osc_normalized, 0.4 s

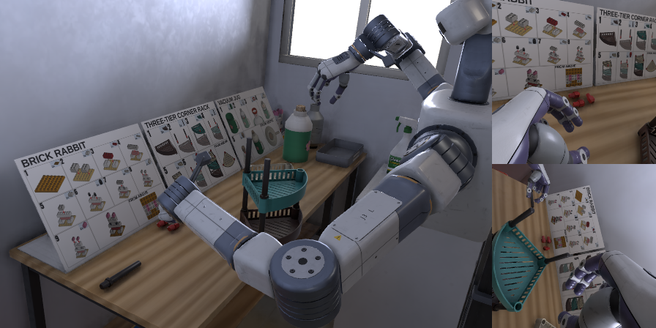R 401 -110 412, 25 -24 -94, 71 70 1, 30, tips 15 24 124, 24 69 125, 7 69 125, -10 41 66, -21 39 60. L 573 259 164, -10 -73 -67, -99 11 3, 28, tips 15 -25 124, 23 -68 125, 6 -68 126, -10 -40 66, -21 -39 59. Camera 32 1022 659, 44 -82 -36, -87 -49 6

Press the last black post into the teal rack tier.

[0.000, 0.000, 0.000, 0.000, 0.000, 0.000, 0.37, 0.000, 0.000, 0.000, 0.000, 0.000, 0.000, 0.000, 0.000, 0.000, 0.000, 0.000, 0.000, 0.000, 0.000, 0.000, 0.237, 0.247, -0.169, 0.446, -0.062, 0.051, 0.42, 0.000, 0.000, 0.000, 0.000, 0.000, 0.000, 0.000, 0.000, 0.000, 0.000, 0.000, 0.000, 0.000, 0.000, 0.000]
